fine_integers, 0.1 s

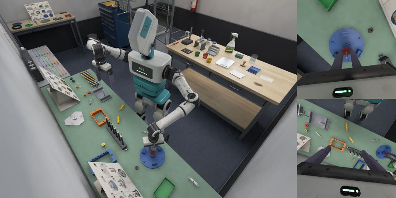R 428 -106 1235, 0 0 -100, 0 100 0, 128. L 528 373 921, 0 0 -100, 72 -70 0, 28. Base. Camera 952 636 1935, -57 -41 -71, -58 82 0
42753,-10606,123535,4,31410,6,12800,52832,37270,92091,28920,12242,11,2764,0,0,0

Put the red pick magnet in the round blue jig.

42766,-10624,123508,4,31412,7,12800,52957,37333,90890,28899,12285,24,2398,1,1,0
